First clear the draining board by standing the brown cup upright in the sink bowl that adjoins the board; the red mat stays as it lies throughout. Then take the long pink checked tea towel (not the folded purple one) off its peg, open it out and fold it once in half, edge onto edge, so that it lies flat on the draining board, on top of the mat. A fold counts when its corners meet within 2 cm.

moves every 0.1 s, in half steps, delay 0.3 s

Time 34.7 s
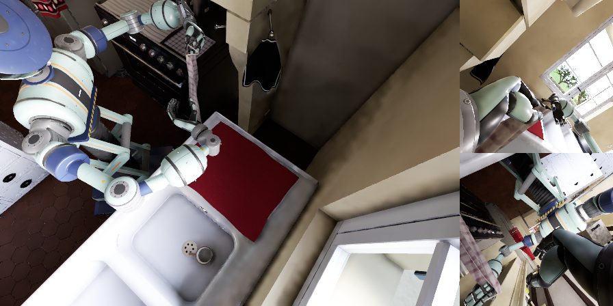C565 R463673388488474596403524494042t515518625i521575626m504576625r488576622e425669294 L464665443459510410409499542000t515460625i521448626m501449627r488452622e385690515

R486498558509494522500 L494500486
R489500536504496514500
R492498514502498506500
R494498502
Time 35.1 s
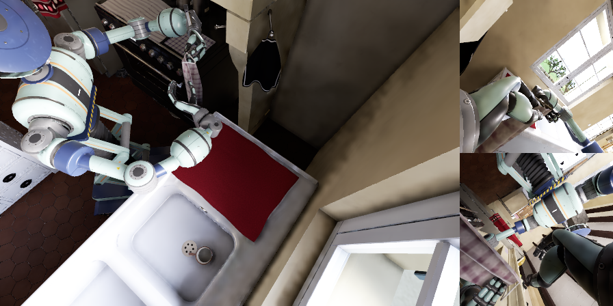C565 R461673404487465593401504488042t515518625i521575626m504576625r488576622e430674306 L464666437448509415415500552000t515460625i521448626m501449627r488452622e390691510

hold
hold
hold
hold
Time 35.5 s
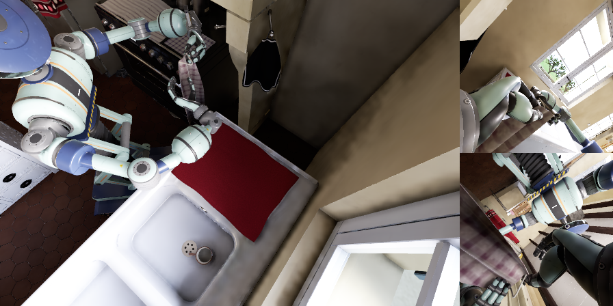C565 R460673407488463592401500486042t515518625i521575626m504576625r488576622e431677310 L463666436448509415414500552000t515460625i521448626m501449627r488452622e390691510

hold
hold
hold
hold
